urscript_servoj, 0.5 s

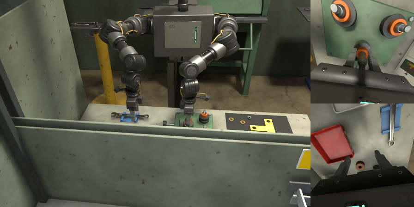R joints 109 18 -126 74 -66 26 59, 628 -240 149, 0 0 -100, -100 6 0, 72. L joints 100 -4 -119 66 -67 21 68, 594 33 89, 0 0 -100, 100 -6 0, 33. Torso joints 730. Camera 1691 -21 1019, -80 -8 -60, -7 100 -4
servoj([1.9109, 0.3204, -2.2070, 1.2943, -1.1440, 0.4477, 1.0316]) # right
rq_move(88) # right
servoj([1.7425, -0.0670, -2.0683, 1.1513, -1.1639, 0.3609, 1.1872]) # left
rq_move(178) # left
set_torso([0.730])

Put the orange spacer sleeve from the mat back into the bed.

servoj([1.9100, 0.3193, -2.2079, 1.2912, -1.1438, 0.4491, 1.0300]) # right
servoj([1.7320, -0.0691, -2.0728, 1.1414, -1.1582, 0.3572, 1.1819]) # left
rq_move(139) # left
